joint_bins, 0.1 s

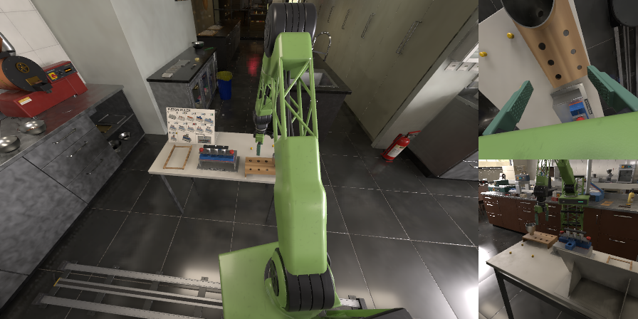R joints 8 44 113 -7 24 114, 782 -113 212, -2 -4 -100, -90 44 0, 104. Torso joints 816. Base. Camera 19 179 938, 68 -13 -72, -19 -98 0

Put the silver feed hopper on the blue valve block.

135 127 129 131 127 122 255 128 128 128 128
